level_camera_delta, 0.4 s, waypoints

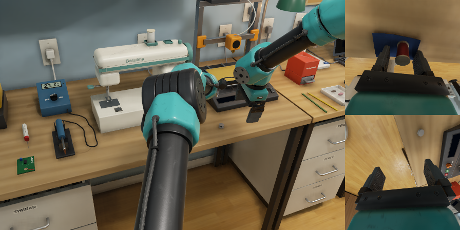R 258 550 874, -5 98 20, -22 -20 95, 94. L 52 658 886, 0 100 0, 96 0 28, 56. Camera 699, 2 56 83, 100 -3 0

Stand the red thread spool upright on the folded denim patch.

R500500500 L501437484
